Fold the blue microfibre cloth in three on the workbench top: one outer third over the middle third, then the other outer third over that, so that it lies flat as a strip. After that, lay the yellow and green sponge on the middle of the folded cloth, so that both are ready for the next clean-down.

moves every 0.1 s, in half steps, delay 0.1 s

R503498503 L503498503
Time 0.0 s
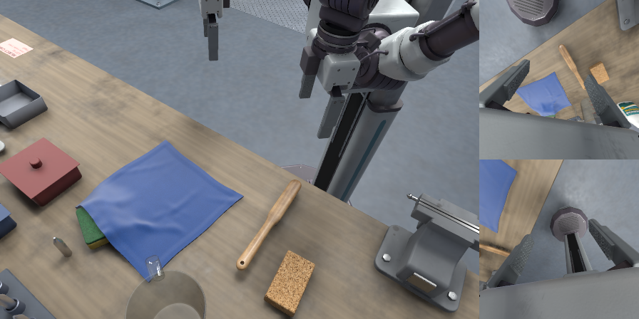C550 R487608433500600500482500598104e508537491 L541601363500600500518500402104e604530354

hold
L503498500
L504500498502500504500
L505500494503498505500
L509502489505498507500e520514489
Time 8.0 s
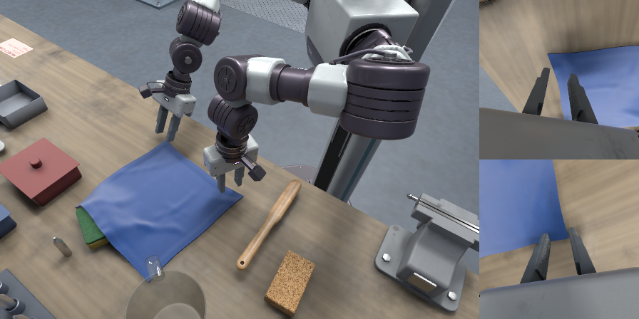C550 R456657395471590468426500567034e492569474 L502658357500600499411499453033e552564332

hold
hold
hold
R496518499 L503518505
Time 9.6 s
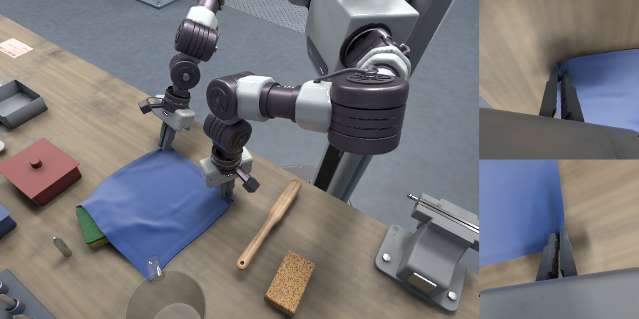C550 R455665391470590468426500567005e492578469 L499667356499600499412499453007e548571331

L498506499
hold
hold
R506498511498496499500 L507498514500496497500
R507492522498494499500 L509490529500494497490
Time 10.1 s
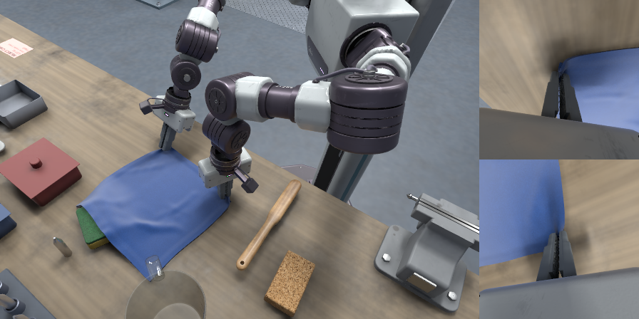C550 R455665391470590467426500567005e492578470 L499667356499600499412499453005e548570332

R505490534500494500500 L513488546500494500500
R506490542500492500500 L517490557500492500500
R509492545500490500500 L520492560500490500500
R507496543500490500500 L518496558500490500500
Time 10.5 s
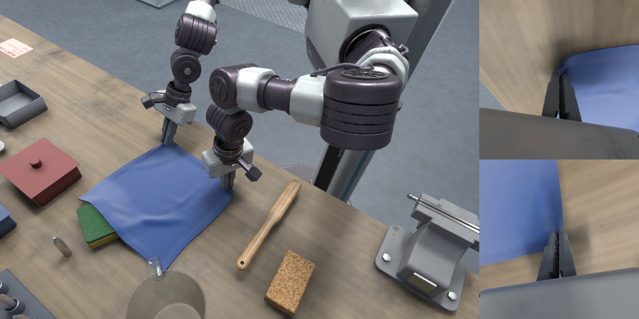C550 R456664397473590466422500563004e488575479 L501665365500600499414499448004e545569334

R506498542500492500500 L515498556500492500500
R506498542500492500500e490490539 L515500556501492498500e472490523
R506500542500490500500 L515500556503490500500e472490526
R507502541500490500500 L514502554502490501500
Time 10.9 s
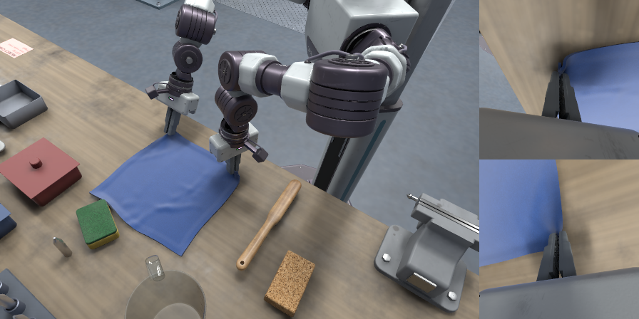C550 R457664406475590464418500558004e486573488 L504665377500600499418500443004e540566338

R508506533500492500500 L512504547500492500500
R506508526500494500500 L510508538500494500500
R503506515 L507506522
R502502507
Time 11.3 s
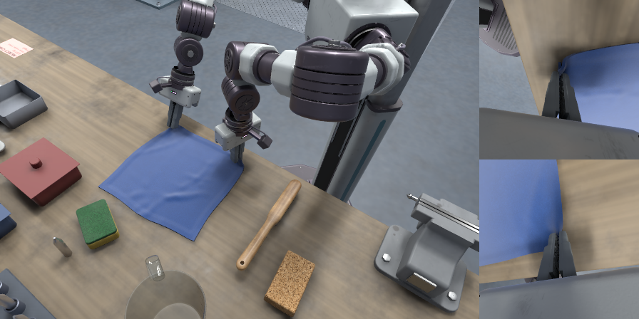C550 R458665412476590463415500553004e485573493 L506667386500600499421499439004e535566342

hold
hold
L508496507500498500512
L514490512500498500526
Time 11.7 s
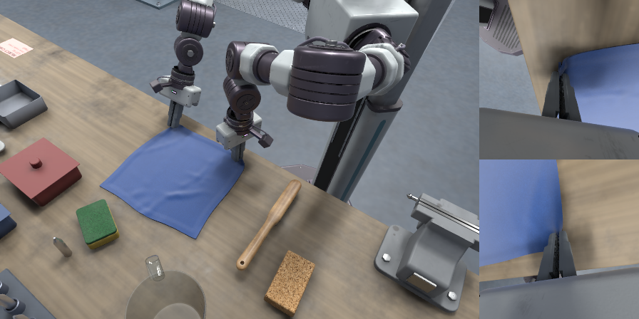C550 R458665412476590463415500553004e485573494 L506667386500600500421499439006e535566342

L517486514
L515480513500502500518
L506460508500508500500
L494442500497518500500
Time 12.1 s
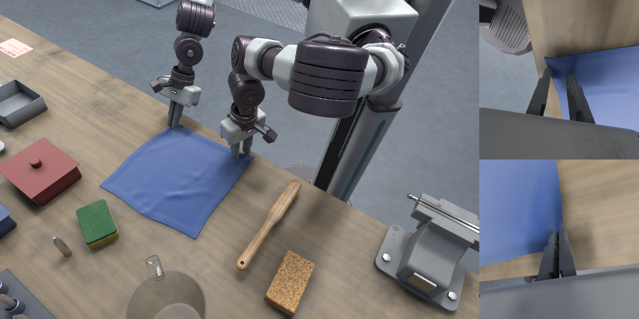C550 R458665412477590463415500553004e485573494 L509663388500600500421499439033e537563343

L478442494496526502500
L465456488496534502500
L450470481496536505500e500484513
L439478473493536505500
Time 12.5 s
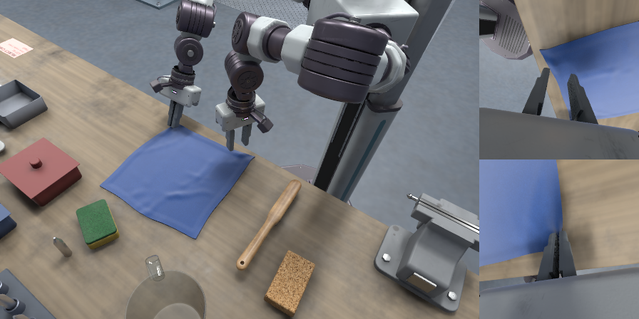C550 R458665412476590463415500553004e485573494 L503653386498600498410497457033e539557344

L431480470492536506500
L430484468491536508500
L425488467489536506500
L424490469489534506500
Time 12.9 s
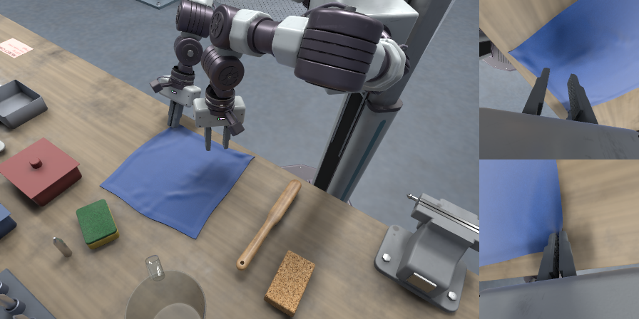C550 R458665412477590463415500553004e485573494 L487649378492599493401491485033e536556348

L421490472489534506500e470496532
L423492476488536505500
L425494480488536505500
L428496483488534505500
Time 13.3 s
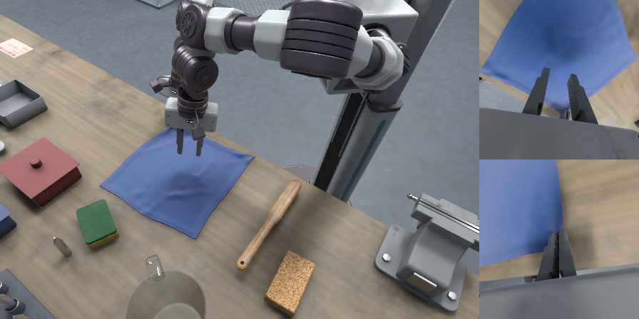C550 R458665412477590463415500553004e485573494 L472648373488599489401489508033e530556354

L428498485488534505500e461518530
L428502488486536504500e458526530
L428508491487536502500e457524537
L428510491487536502500e457528537
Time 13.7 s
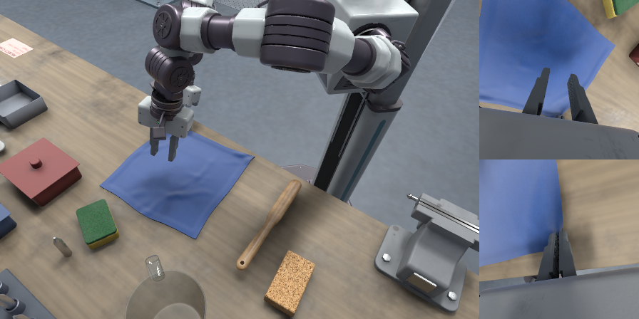C550 R458665412476590463415500553004e485573494 L455648369482597484408489537033e522559360

L430512492486534504500e459534536
L431516491485534503500e456544536
L431520491486534501500e455546540
L431522491486534501500e454550544
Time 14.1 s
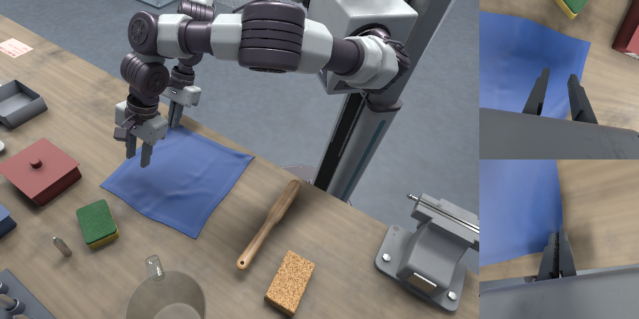C550 R458665412476590463415500553004e485573493 L442651367478595480418493557033e514567367

L430524492484534500500e457558550
L434524493484534500500e457562553
L460516497
L487506500496508502500
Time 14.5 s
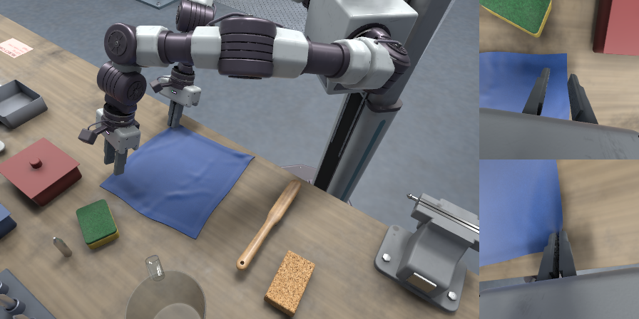C550 R458665412477590463415500553004e485573493 L428656365474594477434500575033e506576376

hold
hold
L503500503
hold
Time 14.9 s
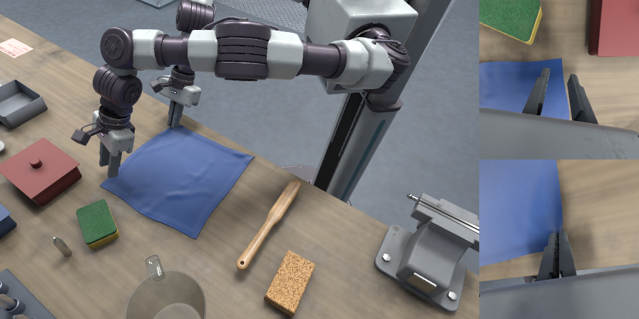C550 R458665412476590463415500553004e485573494 L427656364473593476435500576033e507576376

L505500504
L505500504
hold
hold
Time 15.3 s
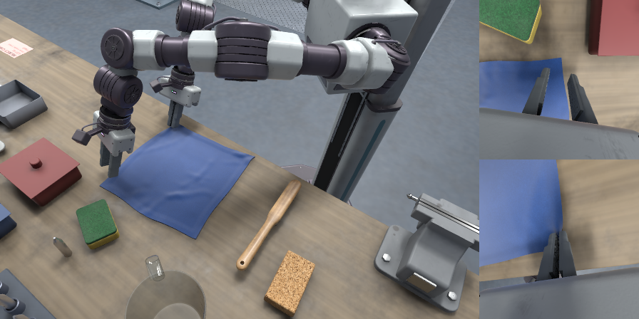C550 R458665412477590463415500553004e485573494 L428657365473593476435500576033e507576375

L503518500
L501538496
L500544494
L497532495e489538506
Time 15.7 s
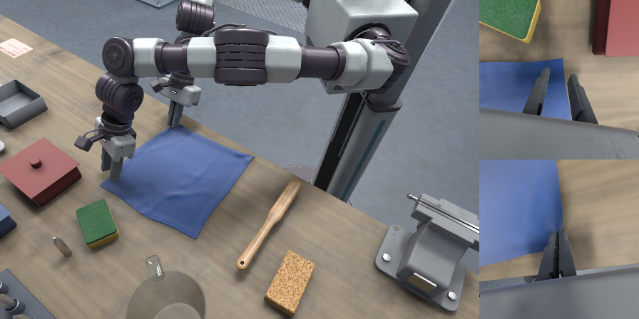C550 R458665412477590463415500553004e485573494 L427664364473593476435500576033e506580375

L498516499e491530508
L503506500500500500490e495518506
L505506497e497512503
L509506492500500500490e498512496
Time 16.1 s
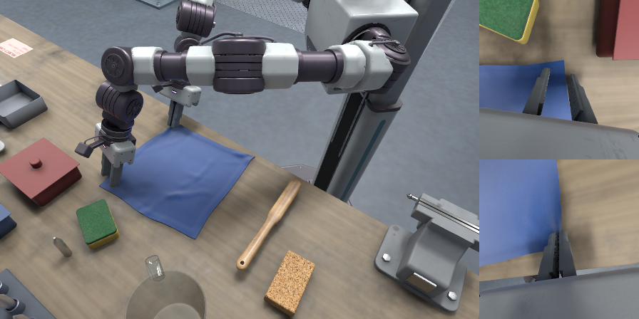C550 R458665412476590463415500553004e485573493 L427665363473593476435500576024e505583375

L511508491500500500490e501510493
L512508489500500500490
L512508489500500500491
L511508491500500500494
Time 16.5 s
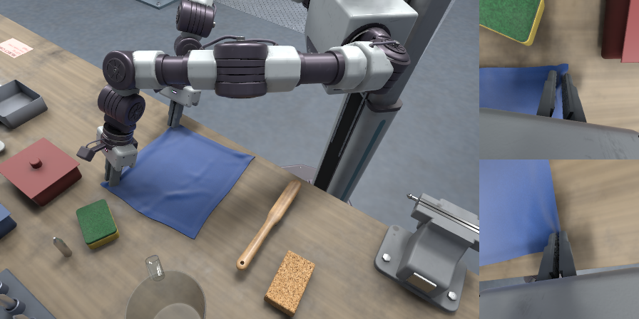C550 R458665412476590463415500553004e485573494 L428666361472593476435500576008e507583372

L508506494
hold
hold
R507476498500496500500 L514480496
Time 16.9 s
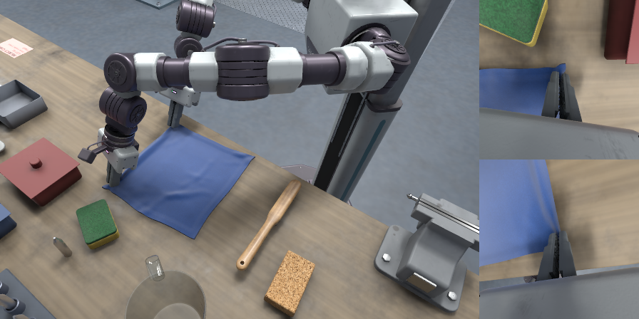C550 R458665412476590462415500553004e485573494 L428666361472593477435500576005e507583371

R514454493500492500500 L525454495
R526438485500492500500e515460495 L536434495
R540434479e520456483 L546430490
R555440471500498500500 L554438481
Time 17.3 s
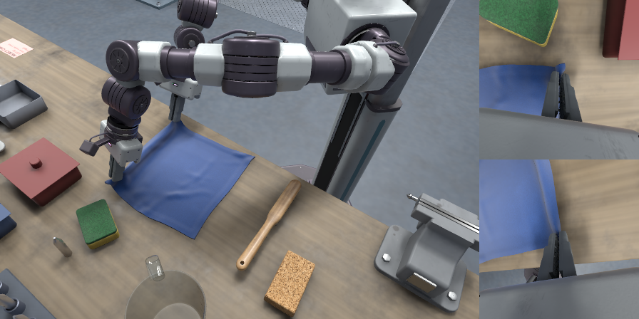C550 R462654409478590462413500549004e488565493 L435655359472593476435500576005e513574364

R563456464 L559454469
R565486461 L561486463
R564516463 L560516464
R556538469 L553538469
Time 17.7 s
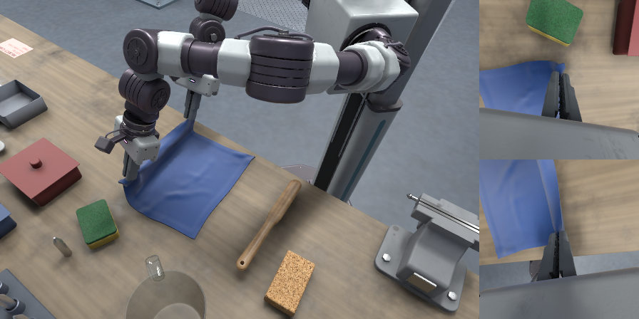C550 R476650401478590462413500549004e491562485 L447651352472593476435500576005e523571352

R542546478e501524462 L541544477
R529546488 L529544488
R519540493 L520540496
R510524498 L510524498
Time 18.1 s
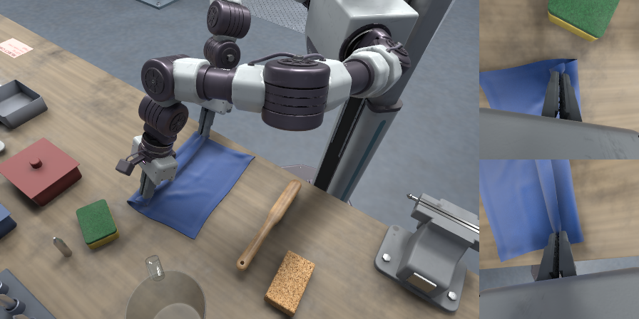C550 R483661397479590462413500549004e491567479 L453661348472593476435500576005e527575345

hold
hold
hold
hold
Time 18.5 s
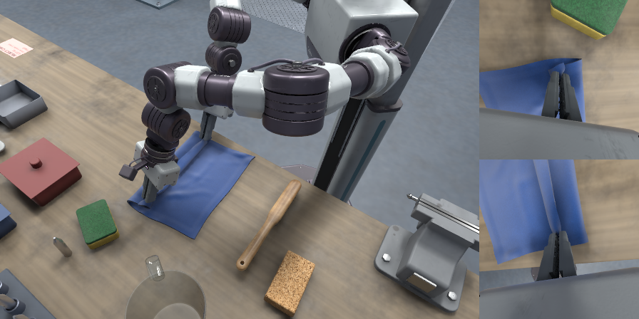C550 R483661397479590462413500549004e491568479 L453662348472593476435500576005e527576345

hold
L502496501
R503496503
hold
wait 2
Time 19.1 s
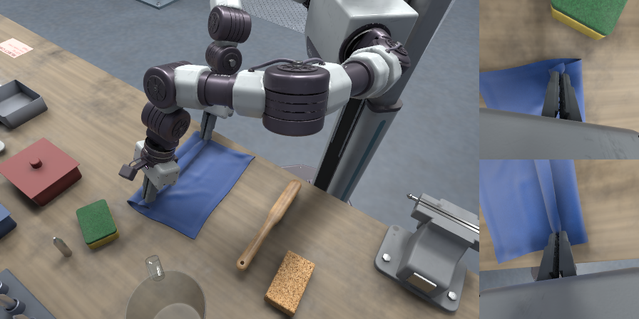C550 R483661397479590462413500549004e491568479 L453661348472593477435500576005e527576345

R503496503500500500512 L504494501500500500511
R506492502500500500526 L507490501500500500525
R509486502 L509484502
R510478501500498500519 L510478501500498500520
